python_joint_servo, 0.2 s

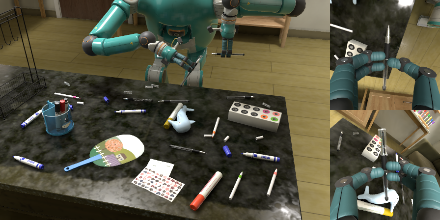R joints 98 45 -51 116 55 -40 62, 547 148 642, 27 89 -37, 78 3 63, 3, tips 0 -10 129, 12 9 130, -12 9 130. L joints 120 98 -53 132 110 -98 74, 441 265 670, 0 0 -100, -99 -16 0, 2, tips 0 12 128, 12 -7 130, -12 -7 130. Torso joints 105. Base. Camera 1755 290 1277, -81 -17 -57, -21 98 0
right.servo_j([1.704, 0.785, -0.886, 2.018, 0.952, -0.700, 1.090])
right.gripper.move(0.003)
right.move_thumb(0.000, -0.010, 0.129)
right.move_index(0.012, 0.009, 0.130)
right.move_middle(-0.012, 0.009, 0.130)
left.servo_j([2.087, 1.717, -0.929, 2.296, 1.918, -1.702, 1.296])
left.gripper.move(0.002)
left.move_thumb(0.000, 0.012, 0.128)
left.move_index(0.012, -0.007, 0.130)
left.move_middle(-0.012, -0.007, 0.130)
torso.move(0.105)
base.move(0.000, 0.000, 0.000)

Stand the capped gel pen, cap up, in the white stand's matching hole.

right.servo_j([1.633, 0.541, -0.833, 1.857, 0.788, -0.658, 1.245])
right.gripper.move(0.000)
right.move_thumb(0.000, 0.003, 0.119)
right.move_index(0.012, -0.003, 0.123)
right.move_middle(-0.012, -0.003, 0.122)
left.servo_j([2.069, 1.740, -0.933, 2.306, 1.909, -1.682, 1.278])
left.gripper.move(0.000)
left.move_thumb(0.000, -0.002, 0.119)
left.move_index(0.012, 0.004, 0.123)
left.move_middle(-0.012, 0.006, 0.122)
